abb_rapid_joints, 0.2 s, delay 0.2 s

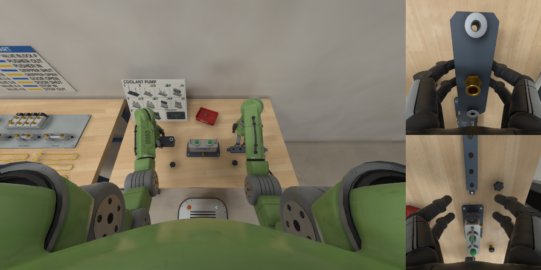R joints 0 -22 69 62 55 -141 -126, 468 -200 181, 0 0 -100, -100 0 0, 73, tips 19 -45 146, 18 45 146, -18 45 147, -18 -45 147. L joints 10 -10 51 57 139 120 -51, 494 272 94, 0 0 -100, 100 0 0, 49, tips 18 32 146, 18 -33 146, -18 -33 146, -18 32 146. Torso joints 843. Base. Head 0 60. Camera 101 1 853, 50 0 -87, 0 -100 0
T_ROB_R: MoveAbsJ [0.5,-21.9,69.3,61.9,54.7,-140.9,-126.1], vmax, fine, tool0;
T_ROB_R: g_MoveTo 73.4;
T_ROB_R: Set_thumb [18.5,-44.8,146.1];
T_ROB_R: Set_index [18.4,44.6,146.2];
T_ROB_R: Set_middle [-18.4,44.8,147.0];
T_ROB_R: Set_ring [-18.4,-44.8,146.9];
T_ROB_L: MoveAbsJ [10.3,-9.8,50.8,57.0,138.9,120.5,-51.3], vmax, fine, tool0;
T_ROB_L: g_MoveTo 48.9;
T_ROB_L: Set_thumb [18.4,32.0,146.1];
T_ROB_L: Set_index [18.4,-32.9,146.2];
T_ROB_L: Set_middle [-18.4,-32.9,146.3];
T_ROB_L: Set_ring [-18.4,32.1,146.5];
Set_torso [843.0];
Set_base [0.0,0.0,0.0];
Set_head [-0.1,59.9];

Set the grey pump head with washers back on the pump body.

T_ROB_R: MoveAbsJ [0.5,-20.8,66.5,64.2,55.5,-142.0,-125.3], vmax, fine, tool0;
T_ROB_R: g_MoveTo 74.1;
T_ROB_R: Set_thumb [18.5,-44.9,146.1];
T_ROB_R: Set_index [18.4,45.5,146.2];
T_ROB_R: Set_middle [-18.4,44.7,147.0];
T_ROB_R: Set_ring [-18.4,-44.8,147.0];
T_ROB_L: MoveAbsJ [9.6,-13.2,60.9,57.3,131.5,132.4,-58.0], vmax, fine, tool0;
T_ROB_L: g_MoveTo 33.9;
T_ROB_L: Set_thumb [18.4,-4.0,131.5];
T_ROB_L: Set_index [18.4,17.2,121.4];
T_ROB_L: Set_middle [-18.4,16.9,121.4];
T_ROB_L: Set_ring [-18.4,-17.0,121.9];
Set_torso [845.8];
Set_head [0.0,59.8];
